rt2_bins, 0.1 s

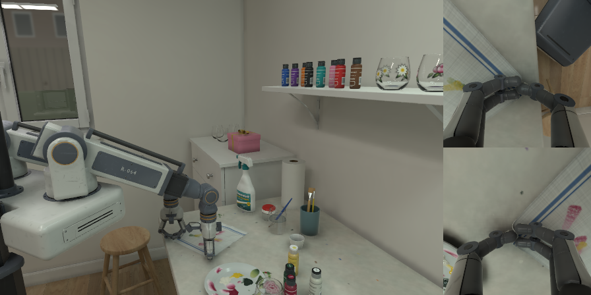R 371 -425 -1, 0 0 -100, 85 52 0, 0, tips 0 -9 129, 12 5 130, -12 4 130. L 417 -230 0, 0 0 -100, -53 85 0, 0, tips 0 7 130, 12 -2 131, -12 -4 131. Camera -465 -911 639, 87 44 -23, 45 -89 -3

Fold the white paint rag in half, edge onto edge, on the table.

0 128 128 129 128 128 128 254 128 128 128 128 128 128 128 128 128 129 128 129 128 128 128 255 128 126 127 128 129 127 128 130 127
